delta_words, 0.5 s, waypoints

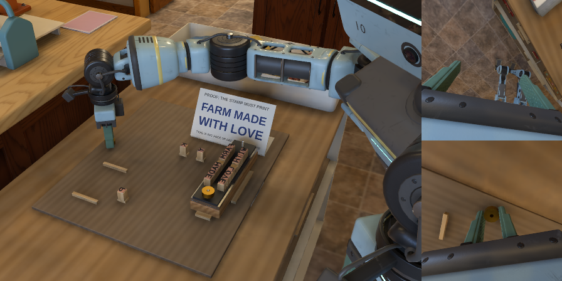R -252 710 967, 0 100 0, -20 0 98, 27. L 166 408 234, 0 100 0, -23 0 97, 110. Base. Camera 737, 1 59 81, 100 -2 0

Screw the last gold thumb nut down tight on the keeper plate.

R right 46 up 66 near 8 ccw 29 close 11 B499500500
